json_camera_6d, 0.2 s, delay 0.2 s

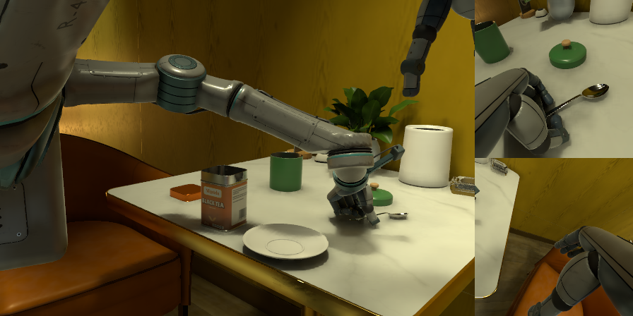R 233 -79 438, -1 98 21, 95 -5 30, 93, tips 15 -10 122, 21 103 119, 4 105 123, -13 105 119, -28 102 98. L 277 133 876, 42 88 23, 15 18 -97, 6, tips 18 -30 104, 18 -65 105, 6 -37 87, -9 -31 79, -18 -33 70. Camera 1058, 2 -98 -21
{"right": {"position": [0.233, -0.079, 0.438], "rotation": [-0.303, -0.203, 0.931, 0.953, -0.050, 0.299], "gripper": 0.093, "thumb": [0.015, -0.010, 0.122], "index": [0.021, 0.103, 0.119], "middle": [0.004, 0.105, 0.123], "ring": [-0.013, 0.105, 0.119], "little": [-0.028, 0.102, 0.098]}, "left": {"position": [0.277, 0.133, 0.876], "rotation": [0.893, -0.446, 0.057, 0.153, 0.183, -0.971], "gripper": 0.006, "thumb": [0.018, -0.030, 0.104], "index": [0.018, -0.065, 0.105], "middle": [0.006, -0.037, 0.087], "ring": [-0.009, -0.031, 0.079], "little": [-0.018, -0.033, 0.070]}}

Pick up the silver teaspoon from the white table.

{"right": {"position": [0.233, -0.079, 0.438], "rotation": [-0.303, -0.203, 0.931, 0.953, -0.050, 0.299], "gripper": 0.093, "thumb": [0.015, -0.010, 0.122], "index": [0.021, 0.103, 0.119], "middle": [0.004, 0.105, 0.123], "ring": [-0.013, 0.105, 0.119], "little": [-0.028, 0.101, 0.098]}, "left": {"position": [0.277, 0.136, 0.877], "rotation": [0.894, -0.445, 0.057, 0.154, 0.183, -0.971], "gripper": 0.006, "thumb": [0.018, -0.030, 0.104], "index": [0.018, -0.066, 0.105], "middle": [0.006, -0.037, 0.087], "ring": [-0.009, -0.031, 0.078], "little": [-0.018, -0.033, 0.071]}}
